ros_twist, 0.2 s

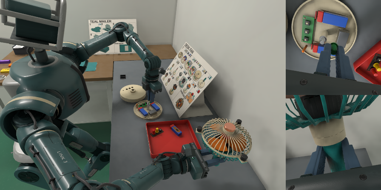R 643 -280 127, 99 13 1, 13 -99 -1, 29. L 452 104 94, 0 0 -100, 46 -89 0, 10. Base. Camera 332 -642 673, 8 80 -59, 100 -10 1

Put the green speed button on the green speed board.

right_twist: {linear: {x: 0.000, y: 0.000, z: 0.000}, angular: {x: 0.00, y: 0.00, z: 0.00}}
right_gripper: {position: 0.000}
left_twist: {linear: {x: -0.040, y: 0.192, z: -0.026}, angular: {x: -0.03, y: -0.02, z: 0.04}}
left_gripper: {position: 0.000}
cmd_vel: {linear: {x: 0.000, y: 0.000}, angular: {z: 0.00}}
